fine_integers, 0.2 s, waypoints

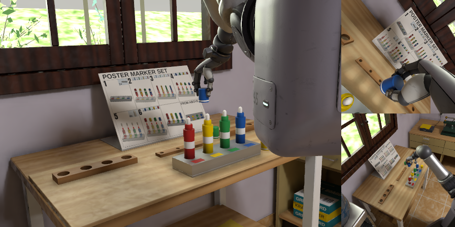R 125 -622 213, 1 0 -100, 58 -81 1, 22, tips 12 22 104, 21 57 105, 5 56 105, -9 36 47. Base. Camera 231 371 365, 0 -98 -21, -100 1 -4
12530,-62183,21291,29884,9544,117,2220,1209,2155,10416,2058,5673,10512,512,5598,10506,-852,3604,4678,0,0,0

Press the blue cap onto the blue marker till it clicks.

7372,-62740,21142,30000,9186,37,775,1529,4765,9426,1803,4260,10072,489,4397,10009,-850,3590,4704,-2,0,1
